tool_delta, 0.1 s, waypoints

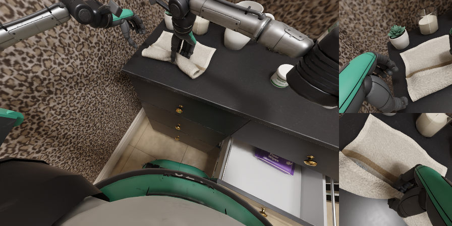R 7 376 440, -30 93 -22, 47 35 81, 8, tips 15 36 123, 21 59 125, 4 61 124, -13 57 122, -28 57 109. L -136 325 500, 29 95 11, -35 21 -91, 57, tips 15 -11 124, 21 -83 126, 4 -83 125, -12 -84 122, -28 -86 109. Base. Head 14 55. Camera 1250, -3 89 45, 100 4 0

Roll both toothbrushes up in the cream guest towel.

R500500501505499501492t500505499i499498499m500499501r500499499l500500500 L501501500499500500519t500513500i500489500m500489500r500489500l501492498 B500500500 E499499
